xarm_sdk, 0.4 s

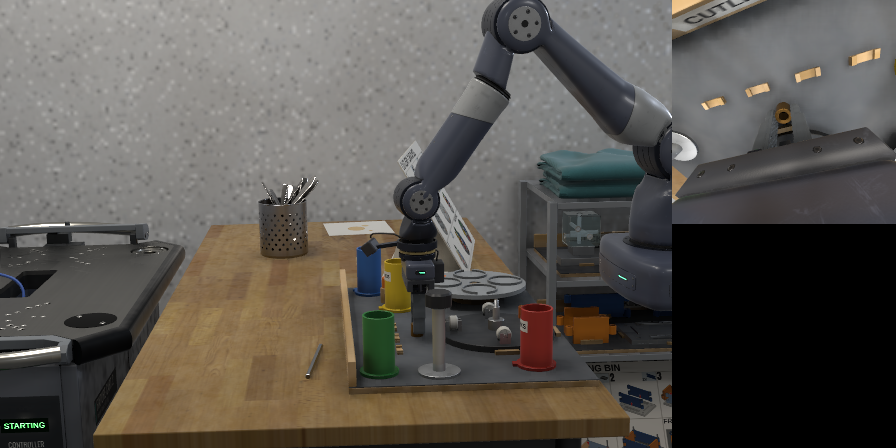R 524 42 33, 0 0 -100, -4 -100 0, 21. Base. Camera 752 1704 534, -5 -98 -19, -100 6 -3
arm.set_servo_cartesian([524.1, 42.1, 32.7, -180.0, 0.1, -2.3])
arm.set_gripper_position(163)
base.move(0.0, 0.0, 0.0)

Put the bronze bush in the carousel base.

arm.set_servo_cartesian([524.6, 42.6, 52.3, -180.0, 0.1, -2.3])
arm.set_gripper_position(128)
